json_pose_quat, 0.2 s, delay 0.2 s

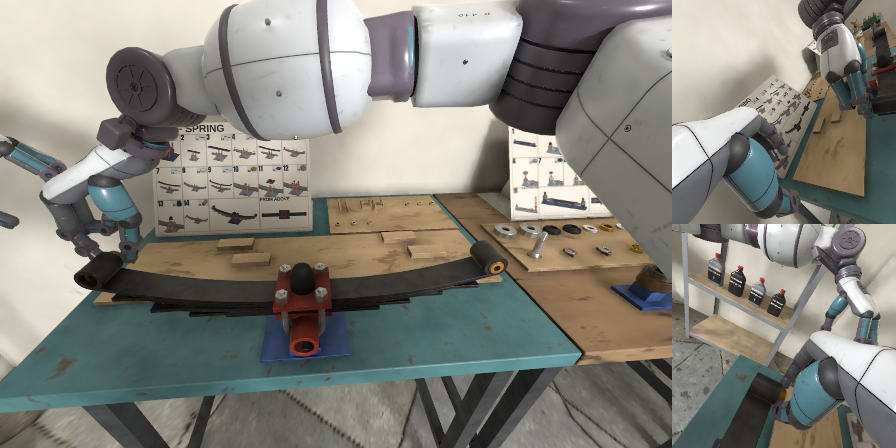R 610 311 152, -9 5 -99, 4 100 5, 10, tips 21 37 154, 24 81 155, 9 54 93. L 711 493 185, 17 -20 -97, -63 73 -26, 57, tips 21 -19 153, 30 -97 155, 6 -96 155. Base. Head -4 31. Camera 271 -6 391, 85 -6 -52, -7 -100 0
{"right": {"position": [0.610, 0.311, 0.152], "rotation": [0.046, -0.021, -0.998, -0.025], "gripper": 0.010, "thumb": [0.021, 0.037, 0.154], "index": [0.024, 0.081, 0.155], "middle": [0.009, 0.054, 0.093]}, "left": {"position": [0.711, 0.493, 0.185], "rotation": [0.046, -0.345, 0.929, -0.124], "gripper": 0.057, "thumb": [0.021, -0.019, 0.153], "index": [0.030, -0.097, 0.155], "middle": [0.006, -0.096, 0.155]}, "base": [0.000, 0.000, 0.000], "head": [-0.070, 0.542]}

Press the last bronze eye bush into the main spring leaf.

{"right": {"gripper": 0.000, "thumb": [0.022, 0.039, 0.154], "index": [0.024, 0.073, 0.155], "middle": [0.008, 0.055, 0.093]}}
